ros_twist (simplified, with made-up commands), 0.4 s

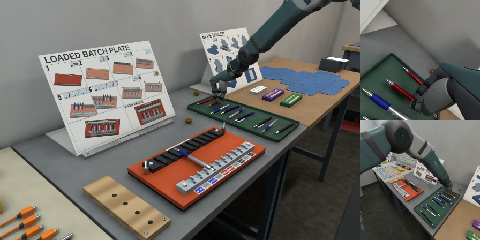R -30 -685 37, -4 0 -100, -10 -100 0, 1, tips 15 33 125, 17 53 126, 7 43 69. Base. Camera 930 -78 460, -69 -58 -42, -66 75 5

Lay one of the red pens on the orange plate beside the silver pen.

twist: {linear: {x: 0.004, y: 0.002, z: 0.045}, angular: {x: 0.00, y: -0.01, z: -0.01}}
gripper: {position: 0.000}
thumb: {thumb_x: 0.003, thumb_y: 0.001, thumb_z: 0.000}
index: {index_x: 0.000, index_y: 0.000, index_z: 0.000}
middle: {middle_x: 0.000, middle_y: 0.000, middle_z: -0.003}
cmd_vel: {linear: {x: 0.000, y: 0.000}, angular: {z: 0.000}}
